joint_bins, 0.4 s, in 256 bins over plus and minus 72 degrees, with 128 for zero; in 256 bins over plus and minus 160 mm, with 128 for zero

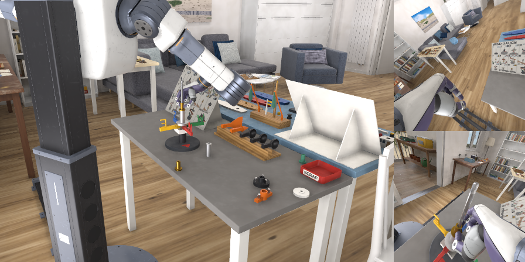R joints 35 37 -48 91 90 -75 -35, 441 -105 175, -39 12 -91, 25 97 3, 4, tips 18 34 106, 18 59 108, 6 46 63, -10 43 56, -22 41 51. L joints 49 101 -26 128 85 -75 57, 419 402 513, 5 -13 -99, -94 -35 0, 0, tips 15 -38 125, 16 -56 126, 6 -44 74, -10 -40 66, -22 -39 59. Torso joints 809. Base. Camera -752 -812 598, 82 44 -36, 47 -88 0

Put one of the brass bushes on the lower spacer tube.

128 128 128 128 128 128 128 51 127 118 129 126 140 128 128 128 131 128 127 130 127 128 130 128 128 128 128 128 128 128 1 128 128 128 128 128 128 128 128 128 128 128 128 128 128 128 128 128 128 128
